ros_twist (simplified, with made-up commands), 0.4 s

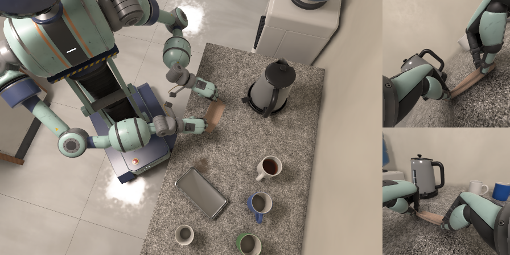R 448 329 47, -24 54 -80, 74 64 21, 0, tips 15 38 126, 17 51 126, 6 45 63, -10 43 56. L 384 417 47, 21 37 -91, -74 -55 -39, 0, tips 15 -43 126, 16 -55 126, 6 -45 63, -10 -43 56. Camera 775 108 1089, -29 14 -95, 49 87 -2

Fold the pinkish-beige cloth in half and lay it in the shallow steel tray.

right_twist: {linear: {x: 0.075, y: -0.045, z: 0.100}, angular: {x: -0.11, y: 0.19, z: -0.39}}
right_gripper: {position: 0.000}
right_thumb: {thumb_x: 0.000, thumb_y: 0.000, thumb_z: 0.000}
right_index: {index_x: 0.000, index_y: 0.000, index_z: 0.000}
right_middle: {middle_x: 0.000, middle_y: 0.000, middle_z: 0.000}
right_ring: {ring_x: 0.000, ring_y: 0.000, ring_z: 0.000}
left_twist: {linear: {x: 0.117, y: -0.021, z: 0.101}, angular: {x: -0.02, y: 0.24, z: -0.45}}
left_gripper: {position: 0.000}
left_thumb: {thumb_x: 0.000, thumb_y: 0.000, thumb_z: 0.000}
left_index: {index_x: 0.000, index_y: 0.000, index_z: 0.000}
left_middle: {middle_x: 0.000, middle_y: 0.000, middle_z: 0.000}
left_ring: {ring_x: 0.000, ring_y: 0.000, ring_z: 0.000}
